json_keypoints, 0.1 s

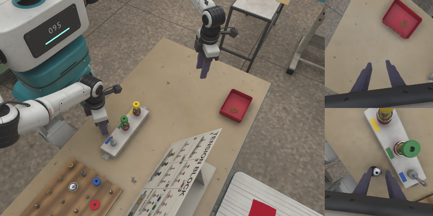R 331 -56 11, 0 0 -100, 83 -55 0, 42. L 534 338 130, 0 0 -100, 73 -68 0, 44. Base. Camera 801 -361 915, -30 48 -83, 82 58 3
{"right": {"points": [332.0, -56.0, 131.4, 305.7, -38.9, 11.5, 357.2, -73.3, 11.3]}, "left": {"points": [534.2, 338.0, 249.6, 557.7, 316.5, 129.6, 510.8, 359.8, 129.6]}, "base": [0.0, 0.0, 0.000]}

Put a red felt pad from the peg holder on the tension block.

{"right": {"points": [334.1, -56.6, 131.4, 307.9, -39.5, 11.5, 359.4, -73.9, 11.3]}, "left": {"points": [534.3, 337.8, 249.8, 557.8, 316.3, 129.7, 510.8, 359.6, 129.8]}}
